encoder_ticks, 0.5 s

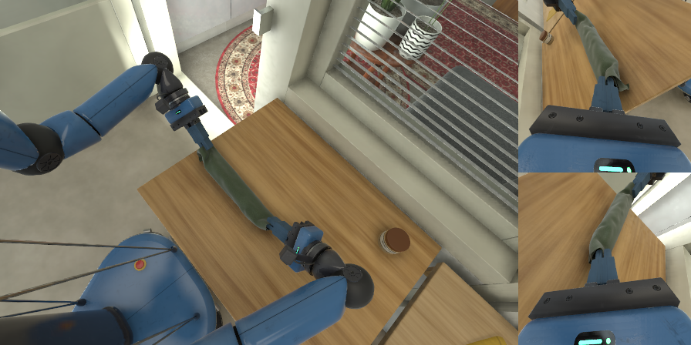R joints 15 8 82 56 -103 32, 471 -136 61, 0 84 -54, 64 41 65, 2. L joints 16 8 82 56 -104 32, 471 140 61, 0 -84 -55, -64 42 -64, 2. Torso joints 688. Base. Camera 293 -200 679, 35 27 -90, 76 -65 9
2224,2139,2984,2689,876,2407,2,2229,2142,2983,2684,870,2408,2,688,0,0,2048

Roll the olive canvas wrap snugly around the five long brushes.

2231,2110,3014,2688,870,2404,0,2235,2114,3011,2683,864,2406,3,688,0,0,2048
